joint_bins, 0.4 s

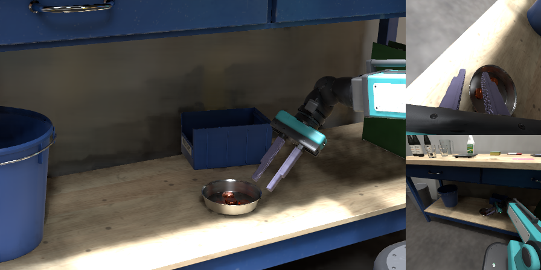R joints 80 78 18 45 -78 -123, 326 -501 343, 69 6 -72, 42 -85 32, 32. Torso joints 128. Camera 1148 672 981, -46 -82 -35, -88 48 2

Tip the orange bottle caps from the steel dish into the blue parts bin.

135 126 127 130 125 122 65 128
